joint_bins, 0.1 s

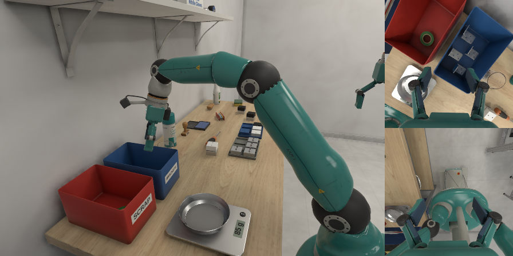R joints -52 31 67 -12 98 52, 364 72 303, 0 0 -100, 0 -100 0, 96. L joints 74 12 65 -19 74 -130, 121 731 205, -17 23 -96, 84 54 -2, 74. Torso joints 536. Camera -405 353 522, 85 36 -39, 37 -93 -3

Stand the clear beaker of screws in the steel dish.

128 128 128 128 128 128 255 113 129 132 112 126 148 197 128
